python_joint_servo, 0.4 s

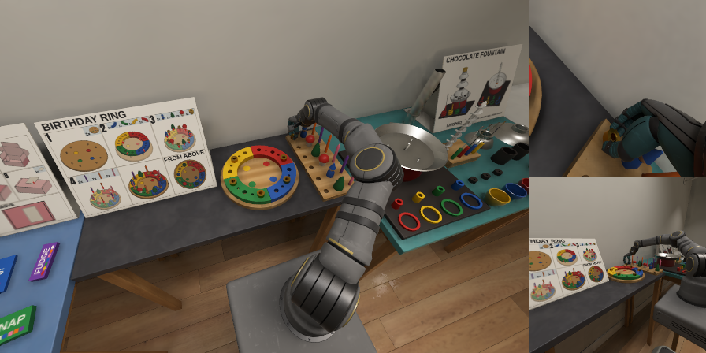R joints 57 63 61 68 -53 40 0, 630 -201 36, 0 0 -100, 100 0 0, 18, tips 13 23 105, 18 54 105, 4 53 105. Torso joints 450. Base. Camera 12 133 616, 60 -20 -78, -32 -95 0
arm.servo_j([0.989, 1.099, 1.064, 1.185, -0.931, 0.694, -0.001])
arm.gripper.move(0.018)
arm.move_thumb(0.013, 0.023, 0.105)
arm.move_index(0.018, 0.054, 0.105)
arm.move_middle(0.004, 0.053, 0.105)
torso.move(0.450)
base.move(0.000, 0.000, 0.000)

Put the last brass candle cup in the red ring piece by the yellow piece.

arm.servo_j([0.991, 1.054, 1.094, 1.164, -0.896, 0.753, -0.015])
arm.gripper.move(0.003)
arm.move_thumb(0.013, 0.032, 0.103)
arm.move_index(0.018, 0.049, 0.104)
arm.move_middle(0.004, 0.049, 0.104)
